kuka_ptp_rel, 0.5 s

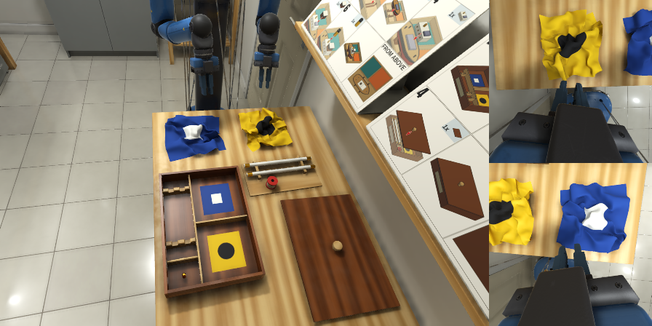R joints -24 -12 134 -8 -98 9, 399 -103 936, 42 5 -91, 22 -97 5, 16. L joints -19 -18 139 -5 -95 3, 378 135 935, 43 -5 -90, -24 -97 -6, 16. Torso joints 699. Base. Camera 1244 -258 1619, -56 25 -79, 24 96 13

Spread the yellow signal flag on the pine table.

R: PTP_REL {A1 -0.24, A2 16.98, A3 -20.84, A4 6.43, A5 -4.30, A6 -26.79}
R: GRIP(10.3)
L: PTP_REL {A1 8.04, A2 6.57, A3 -8.19, A4 7.08, A5 -5.78, A6 -36.38}
L: GRIP(10.4)
